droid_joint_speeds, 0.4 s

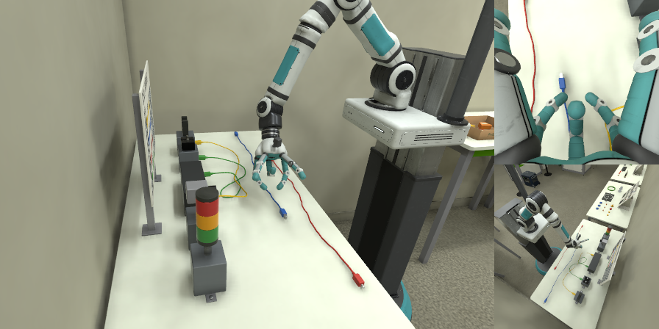R joints -2 39 117 69 39 2, 534 164 94, 8 59 -80, 50 -72 -48, 93, tips 0 -119 127, 111 -36 130, 14 19 147, 12 -17 93, -23 -8 147. Torso joints 795. Base. Camera 838 958 597, -23 -86 -46, -97 24 5

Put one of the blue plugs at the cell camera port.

[0.10, 0.32, -0.05, 0.20, 0.32, -0.62, 0.41, 0.000, 0.000, 0.000, 0.000, 0.000, 0.000, 0.000, 0.000, 0.000, 0.000, 0.000, 0.000, 0.000, 0.000, 0.000, 0.000, 0.000, 0.000, 0.000]
